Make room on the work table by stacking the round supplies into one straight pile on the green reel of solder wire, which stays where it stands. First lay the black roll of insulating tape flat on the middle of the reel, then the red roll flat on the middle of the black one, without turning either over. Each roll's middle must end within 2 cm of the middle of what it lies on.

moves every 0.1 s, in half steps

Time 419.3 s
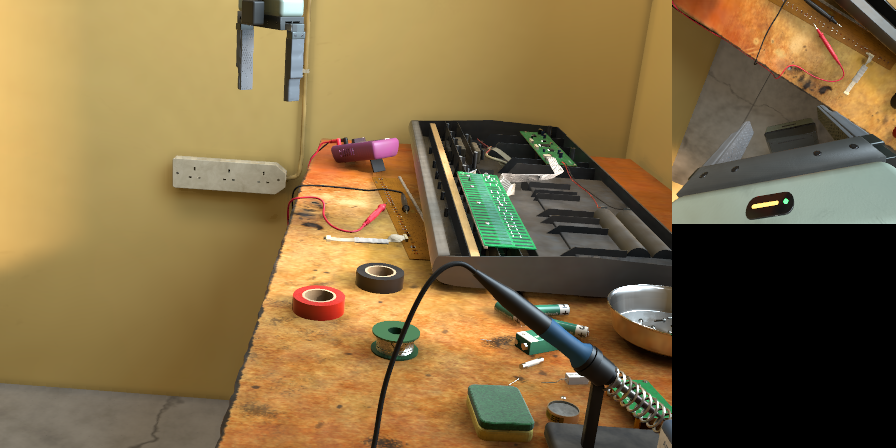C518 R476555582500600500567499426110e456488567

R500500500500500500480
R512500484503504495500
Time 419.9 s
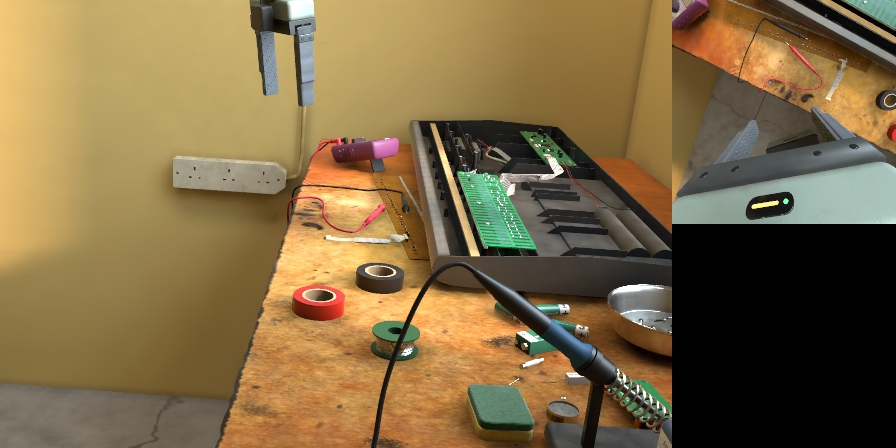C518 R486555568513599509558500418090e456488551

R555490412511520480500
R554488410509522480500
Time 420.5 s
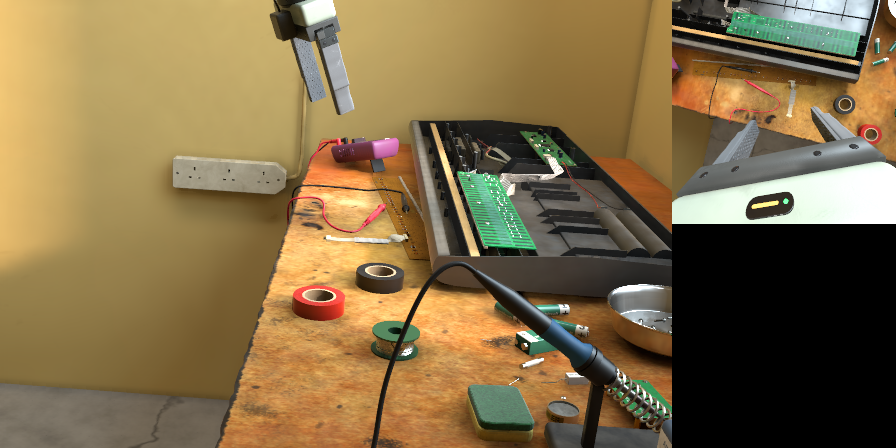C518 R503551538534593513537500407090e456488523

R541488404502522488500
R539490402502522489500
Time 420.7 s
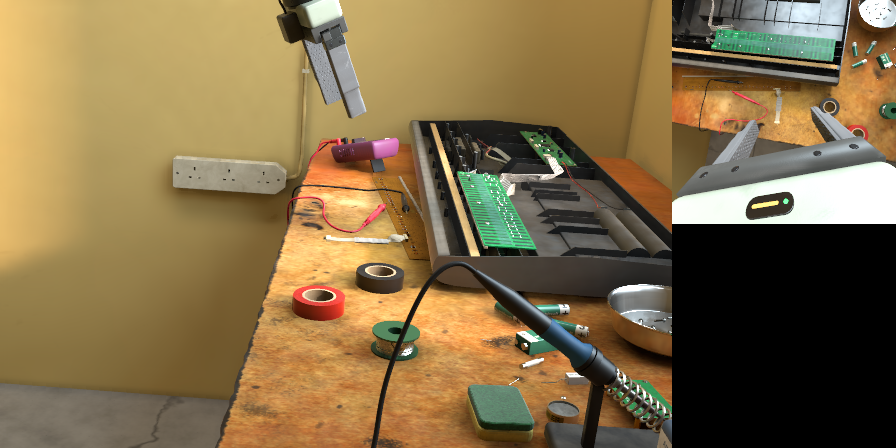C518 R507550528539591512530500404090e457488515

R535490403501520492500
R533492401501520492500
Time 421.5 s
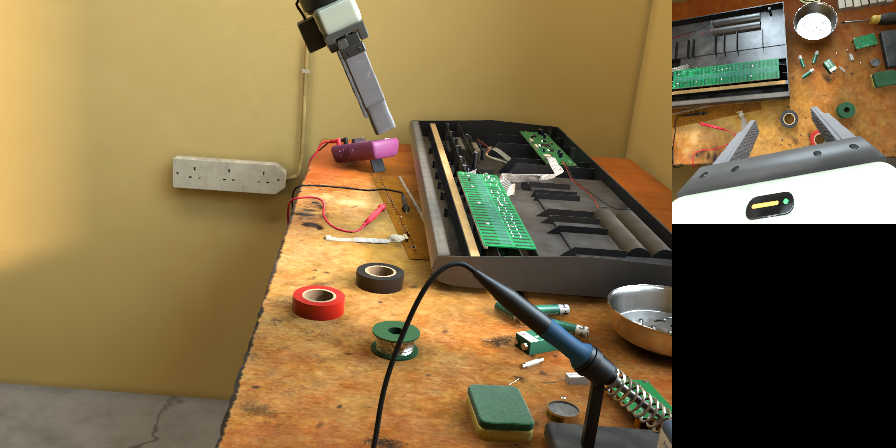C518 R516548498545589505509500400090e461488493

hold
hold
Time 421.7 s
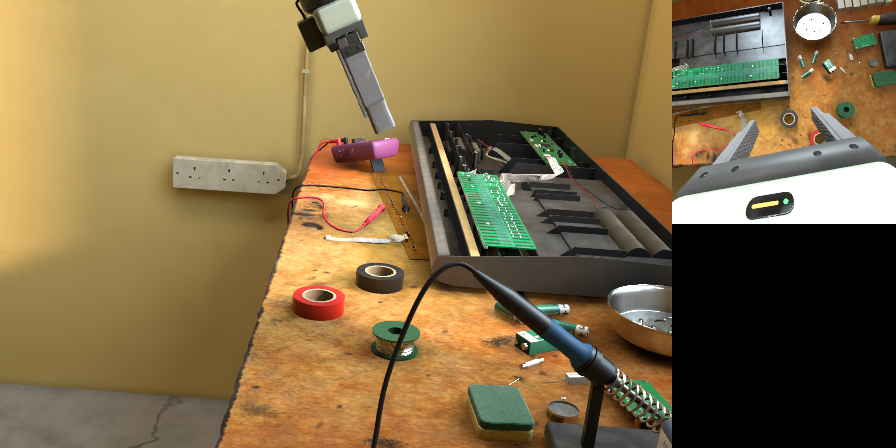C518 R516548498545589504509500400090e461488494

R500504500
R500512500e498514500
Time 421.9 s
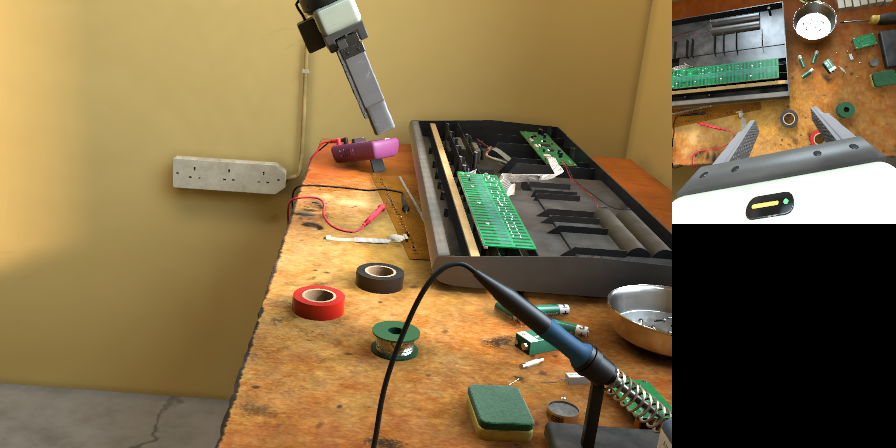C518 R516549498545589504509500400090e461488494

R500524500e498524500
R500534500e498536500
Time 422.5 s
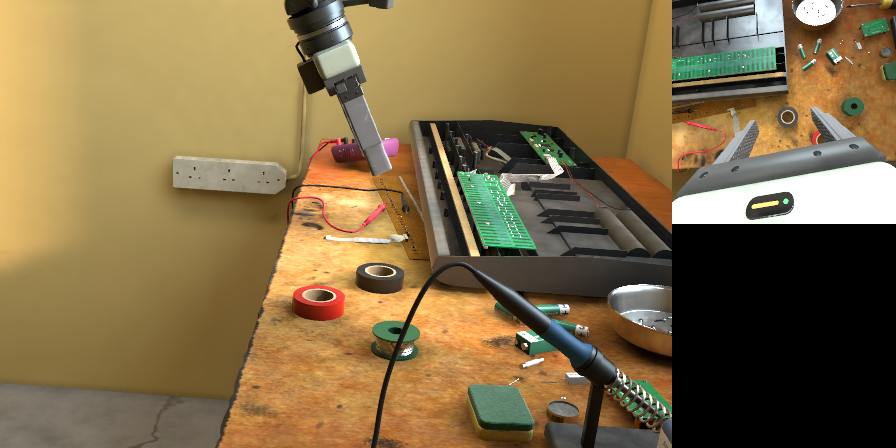C518 R516562498543590504509500400090e462500494

R500554500e502544502
R500552500e500544500
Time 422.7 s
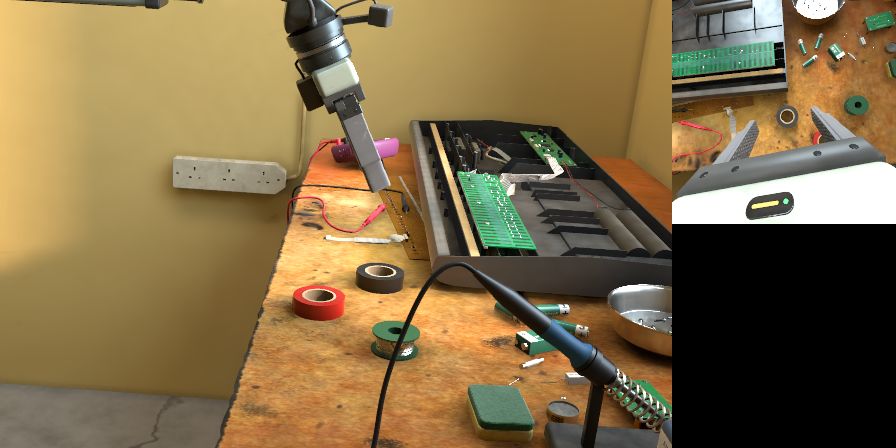C518 R516567498543590504509500400090e462505494

R500554500e502544500
R500552500e500544500
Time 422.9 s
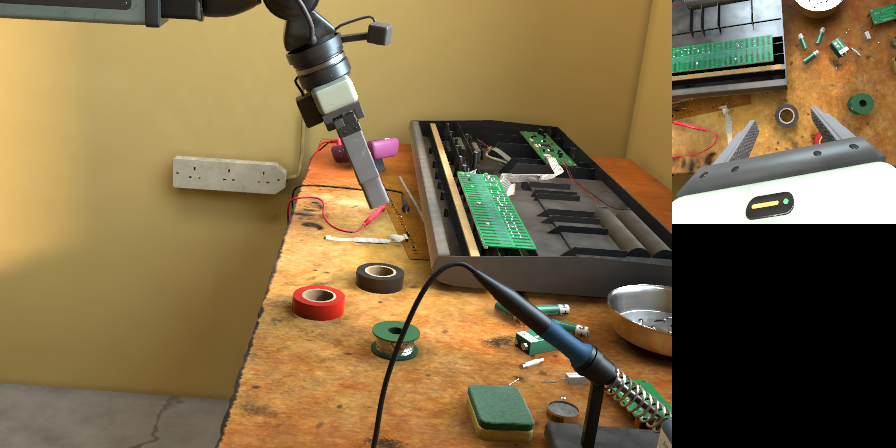C518 R516572498543590504509500400090e462510494

R500552500e500544500
R500552500e500544500
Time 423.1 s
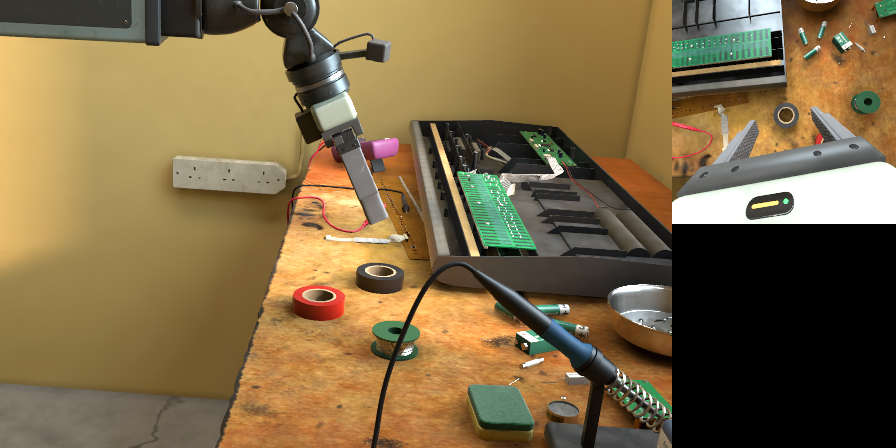C518 R516577498543590504509500400090e462515494

R500552500e500544500
R500554500e500544500
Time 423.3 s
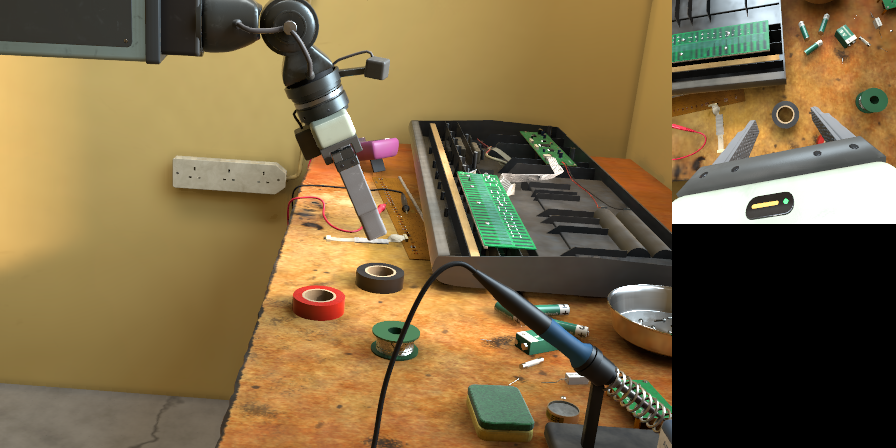C518 R516582498543590504509500400090e462520494

R500552500e500544500
R500552500e498544500
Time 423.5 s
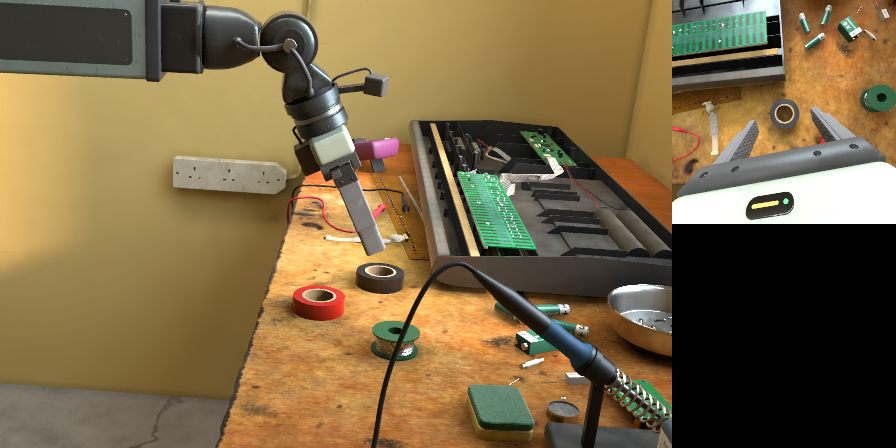C518 R516587498543590504509500400090e462525494

R500548500e496544501
R500540500e490544500
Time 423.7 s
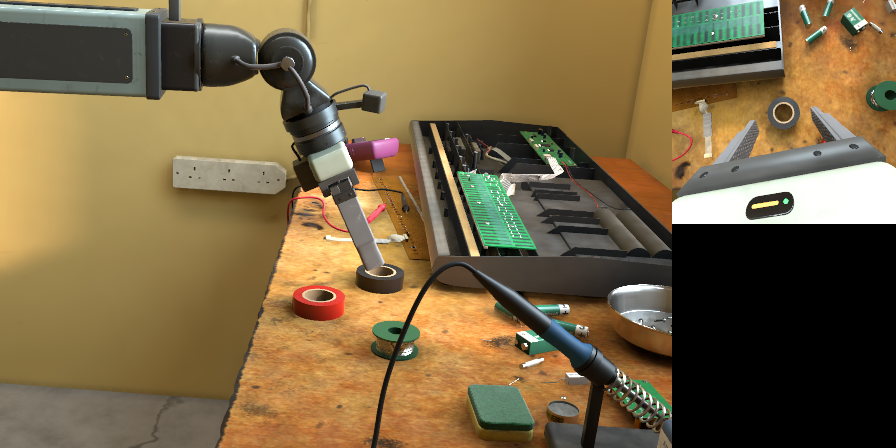C518 R516592498544590504509500400090e462530494

R498528500e492532499
R500512500e496516501
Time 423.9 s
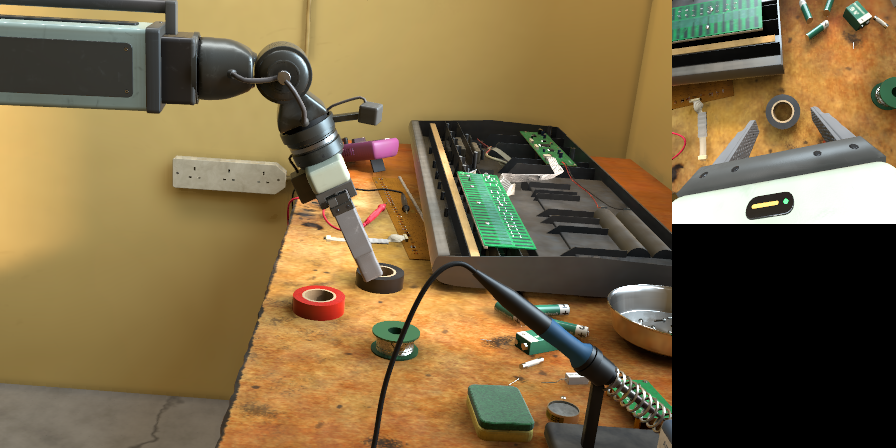C518 R516595498545589504509500400090e461534494

Re498502500
hold
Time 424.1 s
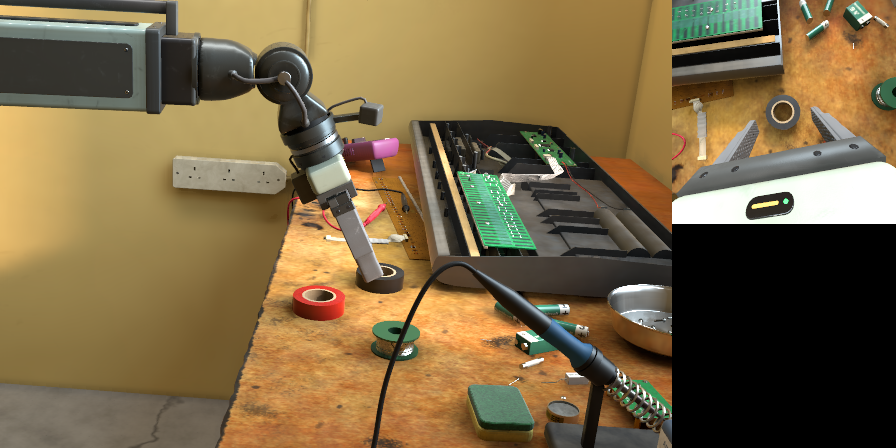C518 R516594498545589504509500400090e461535494

hold
R506510501499500508500
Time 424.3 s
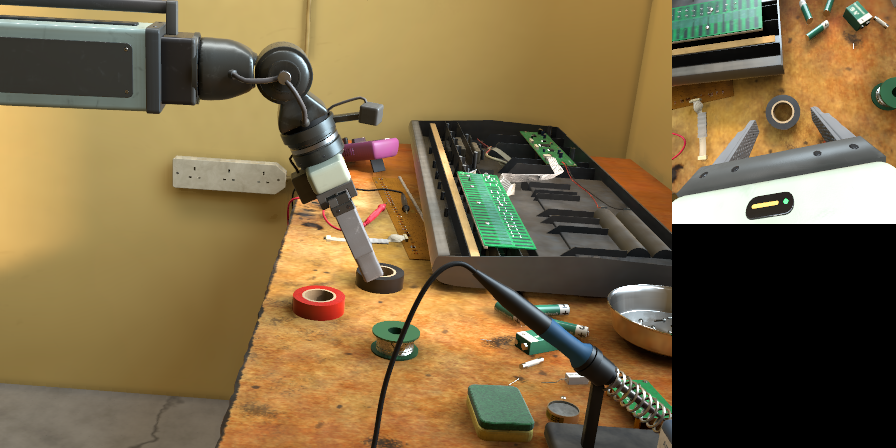C518 R516595498544590504509500400090e461534494

R512520502499500518500
R516520501498500523500
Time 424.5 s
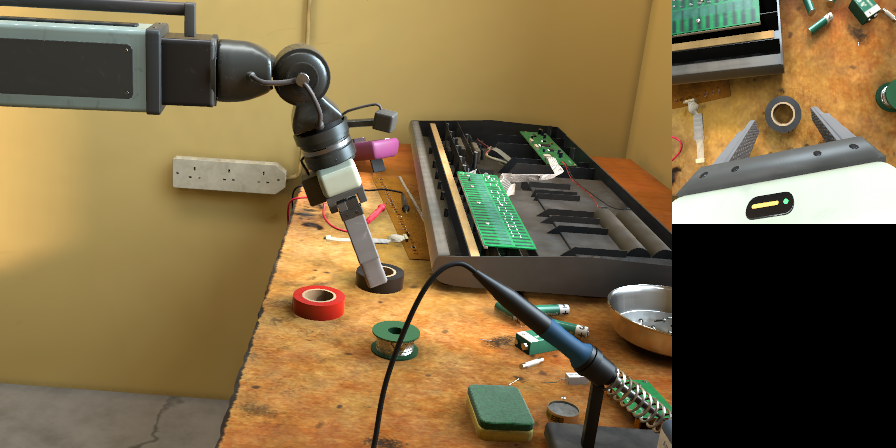C518 R518597499537593503509500400090e467535494

R514516500499500520460
R510510500498500514460
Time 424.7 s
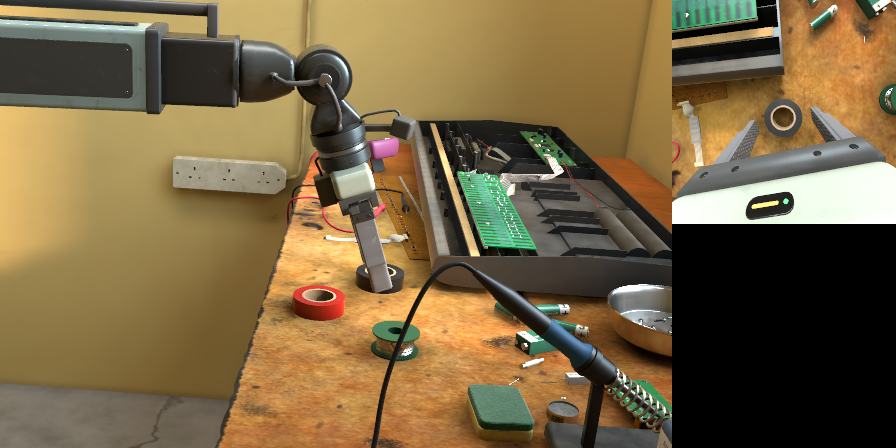C518 R520598499530595503509500400090e473535495

R506506501499500508460
R502502502499500504500
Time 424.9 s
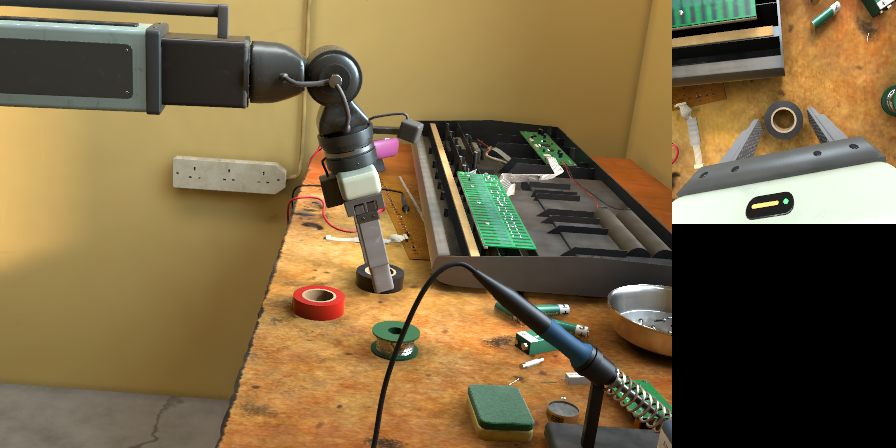C518 R520599499528596503509500400064e476535495

R502500500500500502460
R500500500500500502490
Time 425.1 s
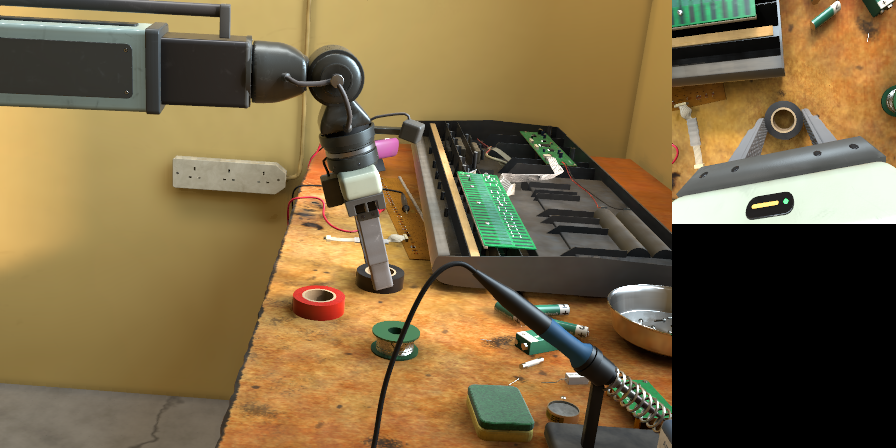C518 R520599499528596503509500400061e477535495

R500500500500500500490
R500500500500500500490
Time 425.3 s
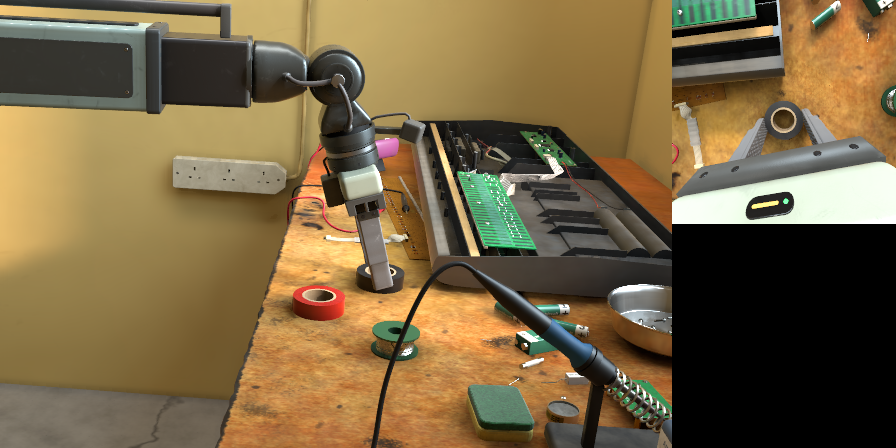C518 R520599499528596503509500400061e477535495

hold
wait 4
R500496500
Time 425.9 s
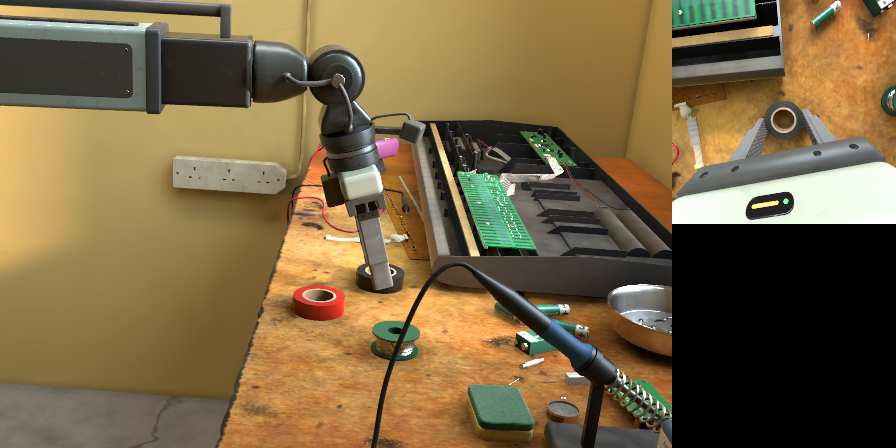C518 R520599499528596503509500400061e477535495

R500484500e500484500
R500472500e500472500
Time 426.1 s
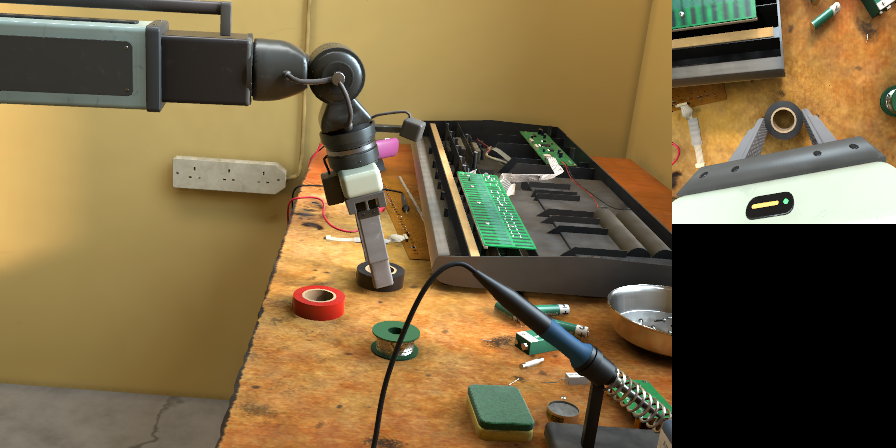C518 R520598499528596503509500400061e477533495

R500468500e500470500
R500480500e500480500
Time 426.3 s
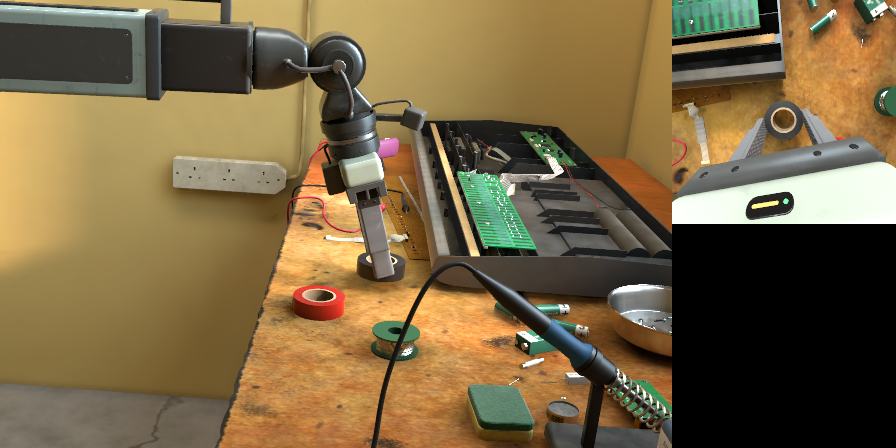C518 R520594499528596503509500400061e477530495

hold
hold
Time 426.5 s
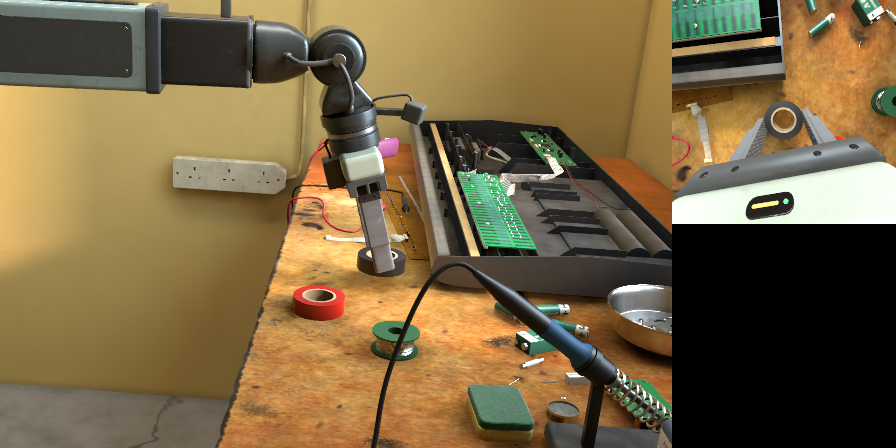C518 R520593499528596503509500400061e477529495

hold
hold
R500492474500504490500
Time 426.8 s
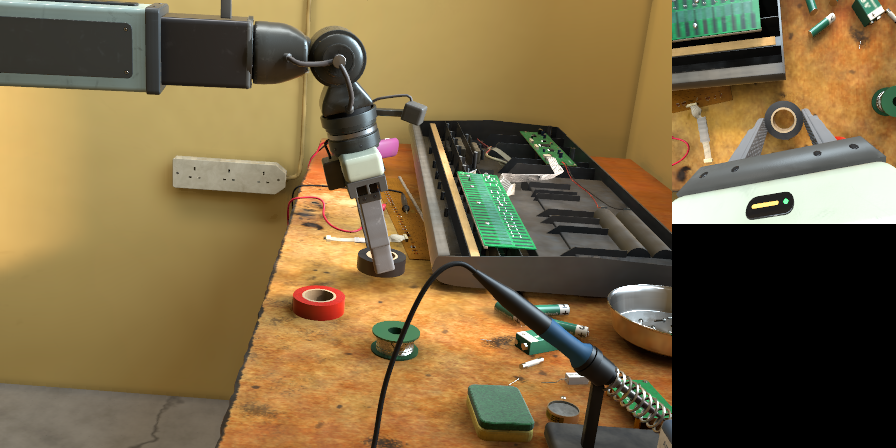C518 R520593499528596503509500400061e477529495

R499482445500510478500
R497476419502514473500
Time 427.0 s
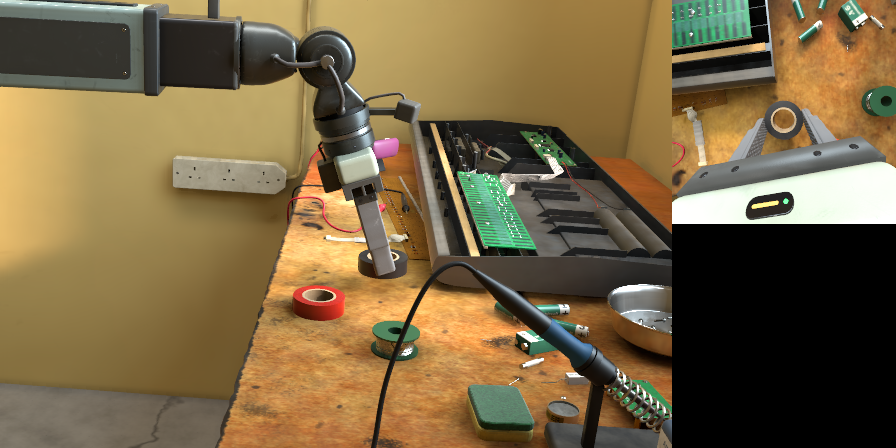C518 R520592493535594502506500400061e472529491

R498478403500518476500
R499486393500518486500
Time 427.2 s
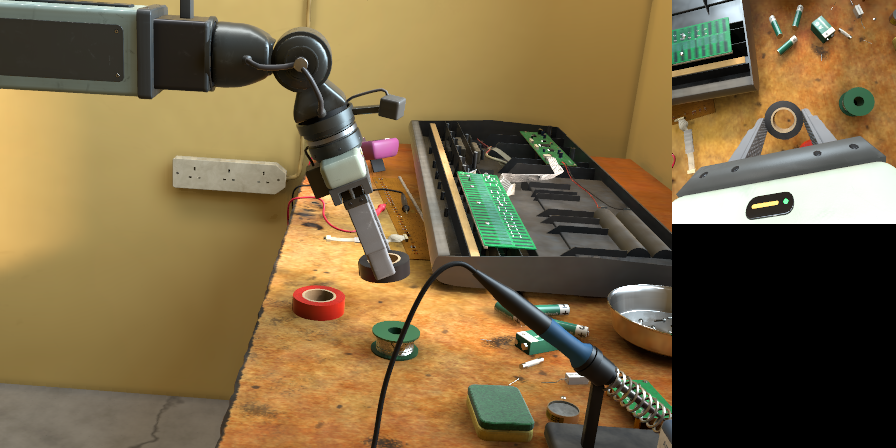C518 R520589483543590501500501400061e466529483

R500494389497518494500
R502500388498520500500
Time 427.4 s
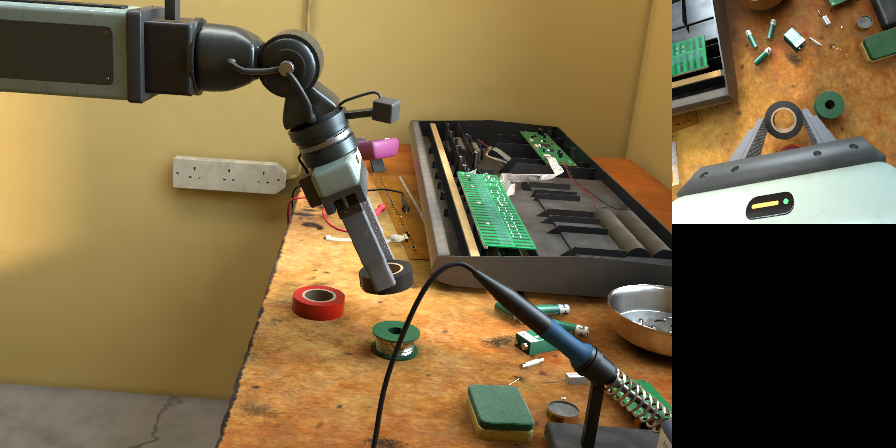C518 R520589471545589498493501400061e465529475

R503504396499520506500
R503512418500514514500
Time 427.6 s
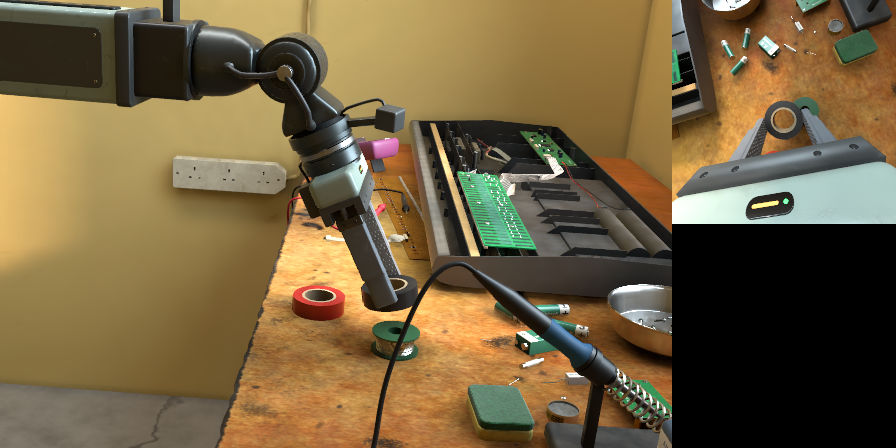C518 R520589459544590494486501401061e466529467

R504520449501508520500
R502518477501504520500
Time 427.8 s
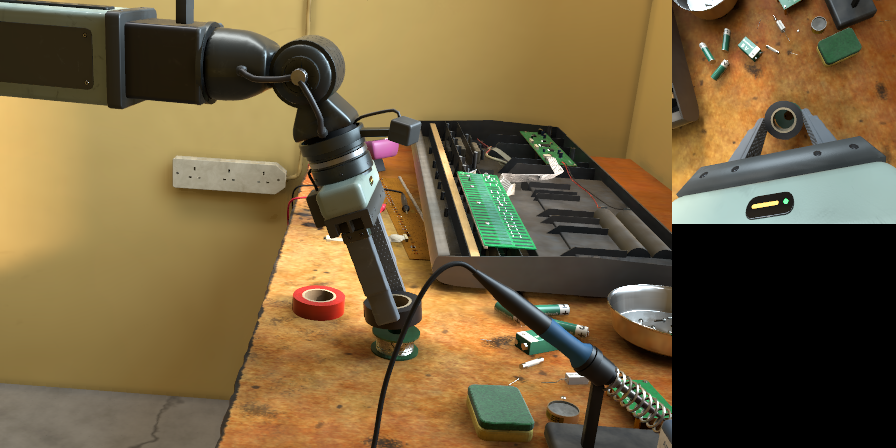C518 R521591453537593494483500401061e472529462

R501512494503502516500
R500506500502500510500
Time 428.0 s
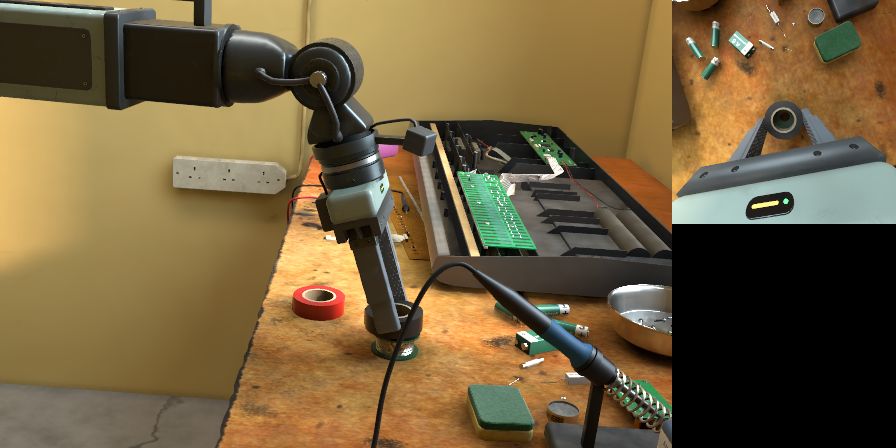C518 R521592452531595494482500402061e476529461

R500504500501500506500
hold
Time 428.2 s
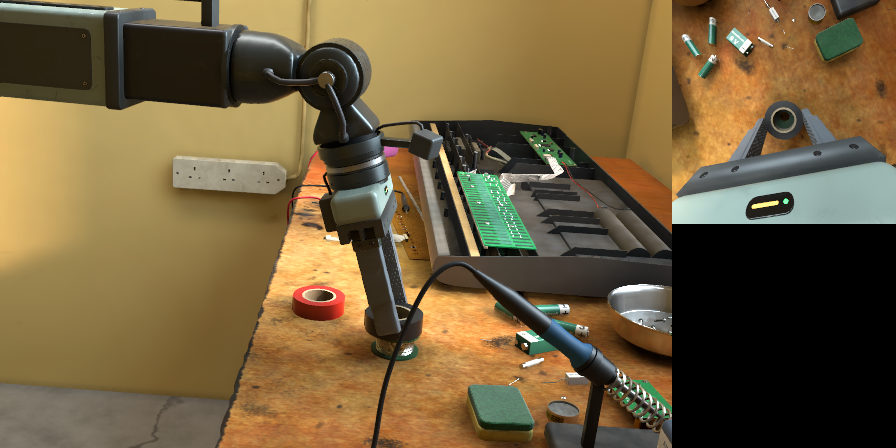C518 R521593452529596495482500402061e477529461

hold
hold
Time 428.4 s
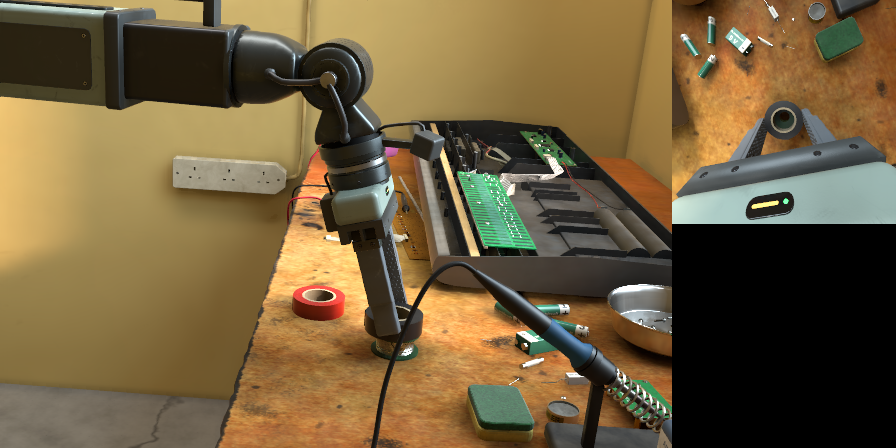C518 R521593452529596495482500402061e477529461

R500500502500500502500
R500502500500500502529
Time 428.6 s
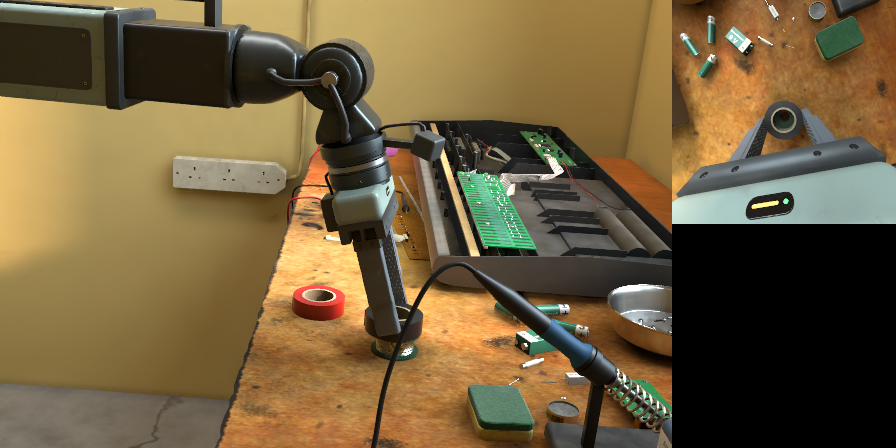C518 R521593453528596495482500402061e478529461

hold
R500500500
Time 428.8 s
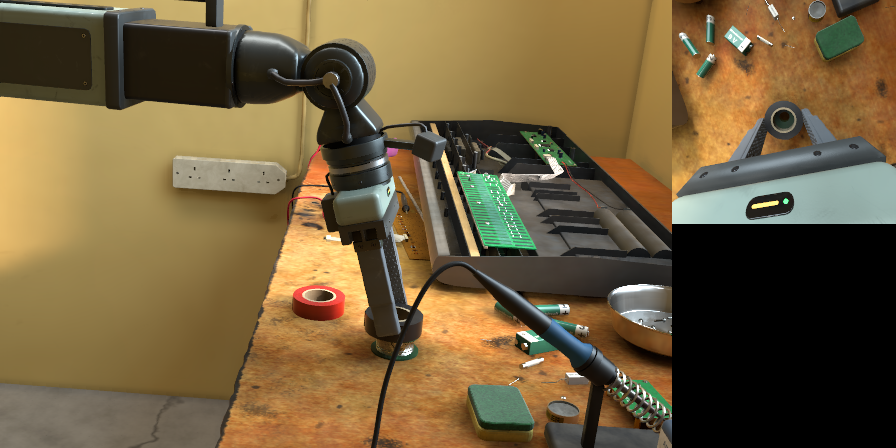C518 R521593452528596495482500402061e478529461

hold
hold
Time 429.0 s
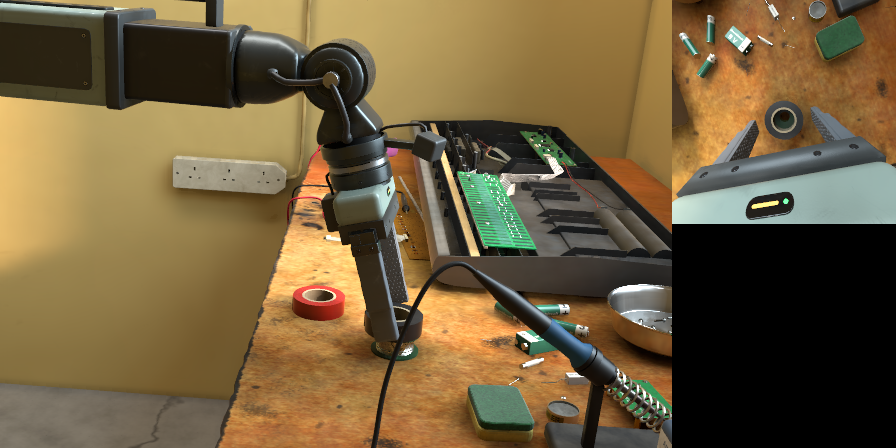C518 R521593453528596495482500402090e478529461

hold
R496500501
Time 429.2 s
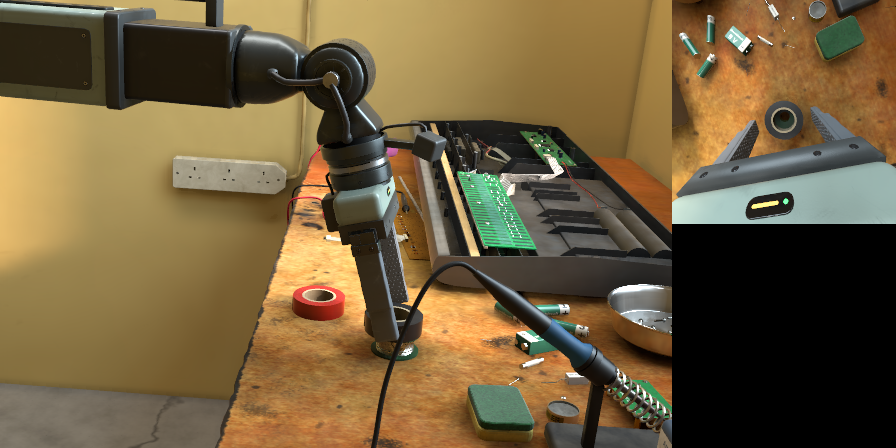C518 R521593453528596495482500402090e478529461

R471500507500500498500
R442498518
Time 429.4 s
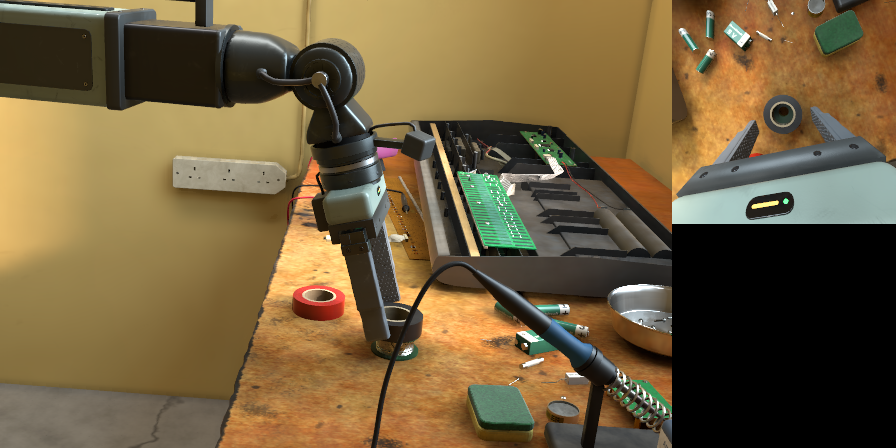C518 R517593454529596495482500402090e475529461

R424496533499496494500
R433494547499492492500
